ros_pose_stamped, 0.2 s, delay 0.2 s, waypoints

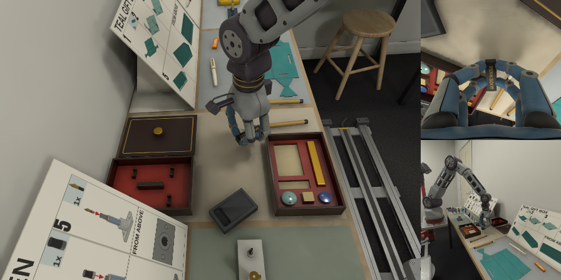R 658 -404 62, -1 2 -100, 45 -89 -2, 13, tips 19 -14 145, 18 15 145, -18 15 145, -18 -14 145. Base. Camera 703 7 566, 6 -62 -78, -100 0 -8
pose: {position: {x: 0.6583, y: -0.4042, z: 0.0615}, orientation: {x: -0.973, y: -0.232, z: 0.001, w: 0.011}}
gripper: {position: 0.0130}
thumb: {thumb_x: 0.0185, thumb_y: -0.0143, thumb_z: 0.1450}
index: {index_x: 0.0184, index_y: 0.0147, index_z: 0.1452}
middle: {middle_x: -0.0184, middle_y: 0.0151, middle_z: 0.1449}
ring: {ring_x: -0.0184, ring_y: -0.0139, ring_z: 0.1449}
base: {forward: 0.0000, left: 0.0000, turn_left: 0.000}

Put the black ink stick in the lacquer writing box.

pose: {position: {x: 0.5917, y: -0.3280, z: 0.0770}, orientation: {x: -0.990, y: -0.053, z: 0.025, w: 0.131}}
gripper: {position: 0.0000}
thumb: {thumb_x: 0.0185, thumb_y: 0.0157, thumb_z: 0.1270}
index: {index_x: 0.0184, index_y: -0.0277, index_z: 0.1168}
middle: {middle_x: -0.0184, middle_y: -0.0267, middle_z: 0.1169}
ring: {ring_x: -0.0184, ring_y: 0.0269, ring_z: 0.1179}
base: {forward: 0.0001, left: -0.0003, turn_left: 0.000}
